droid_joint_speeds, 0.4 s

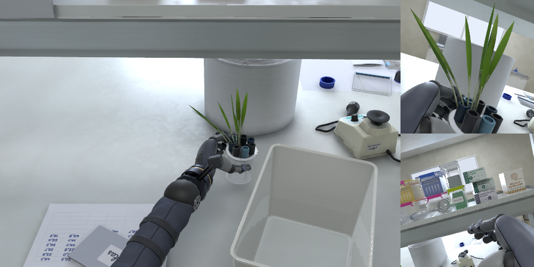R joints 73 32 -17 113 -92 72 -118, 452 -62 490, -11 89 -44, 87 30 38, 96, tips 15 -12 123, 21 106 124, 4 106 125, -13 107 122, -28 104 102. L joints 146 131 -137 95 59 -12 57, 463 665 106, 89 -19 -42, -35 -87 -34, 62, tips 16 -9 124, 21 -84 125, 4 -88 125, -13 -81 122, -28 -82 109. Torso joints 705. Camera -118 133 739, 53 61 -59, 75 -66 -2

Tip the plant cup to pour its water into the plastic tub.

[0.00, 0.00, 0.00, 0.00, 0.00, 0.00, 0.00, 0.00, 0.000, 0.000, 0.000, 0.000, 0.000, 0.000, 0.000, 0.000, 0.000, 0.000, 0.000, 0.000, 0.000, 0.000, 0.000, 0.06, 0.04, -0.16, -0.11, -0.03, 0.15, -0.04, 0.51, 0.000, 0.000, 0.000, 0.000, 0.000, 0.000, 0.000, 0.000, 0.000, 0.000, 0.000, 0.000, 0.000, 0.000, 0.000, 0.000]
